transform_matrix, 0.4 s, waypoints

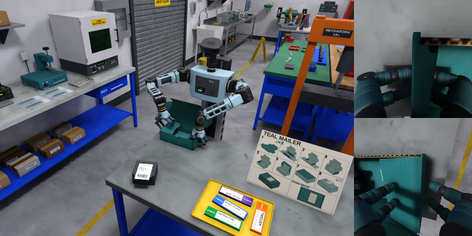R 511 -112 64, -1 27 -96, 4 -96 -27, 57, tips 18 -37 119, 19 36 119, -19 37 119, -19 -37 119. L 500 127 2, 0 -1 -100, 6 -100 1, 6, tips 19 14 107, 19 -8 103, -19 -8 103, -19 12 105. Base. Camera 1651 610 950, -75 -42 -51, -50 86 2
right matrix: 0.999 0.041 -0.014 0.511 0.043 -0.963 0.267 -0.112 -0.002 -0.267 -0.964 0.064; gripper: 0.057; thumb: 0.018 -0.037 0.119; index: 0.019 0.036 0.119; middle: -0.019 0.037 0.119; ring: -0.019 -0.037 0.119
left matrix: 0.998 0.063 0.001 0.500 0.063 -0.998 -0.006 0.127 0.001 0.006 -1.000 0.002; gripper: 0.006; thumb: 0.019 0.014 0.107; index: 0.019 -0.008 0.103; middle: -0.019 -0.008 0.103; ring: -0.019 0.012 0.105
base: 0.000 0.000 0.000

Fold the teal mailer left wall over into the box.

right matrix: 0.999 0.043 -0.005 0.511 0.044 -0.986 0.162 -0.111 0.002 -0.162 -0.987 0.057; gripper: 0.058; thumb: 0.018 -0.038 0.119; ring: -0.019 -0.036 0.119
left matrix: 0.998 0.060 0.002 0.500 0.060 -0.998 0.000 0.126 0.002 0.001 -1.000 -0.004; gripper: 0.002; thumb: 0.019 0.013 0.106; index: 0.019 -0.006 0.103; middle: -0.019 -0.006 0.102; ring: -0.019 0.009 0.104
